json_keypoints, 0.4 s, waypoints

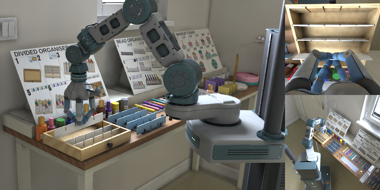R 564 -133 77, -3 -2 -100, 100 -1 -3, 6, tips 0 -13 156, 12 0 156, 0 12 157, -12 0 157. Base. Camera 512 1222 589, -13 -95 -29, -99 12 5
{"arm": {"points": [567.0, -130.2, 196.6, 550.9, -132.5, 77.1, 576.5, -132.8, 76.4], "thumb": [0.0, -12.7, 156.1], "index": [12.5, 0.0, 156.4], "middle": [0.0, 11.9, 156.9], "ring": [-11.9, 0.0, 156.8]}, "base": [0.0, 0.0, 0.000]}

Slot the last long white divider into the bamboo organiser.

{"arm": {"points": [560.8, -129.9, 182.7, 551.7, -132.9, 62.7, 571.7, -133.1, 62.9], "thumb": [0.0, -7.4, 153.4], "index": [1.1, 0.0, 150.4], "middle": [0.0, 0.4, 150.8], "ring": [-0.3, 0.0, 150.6]}}
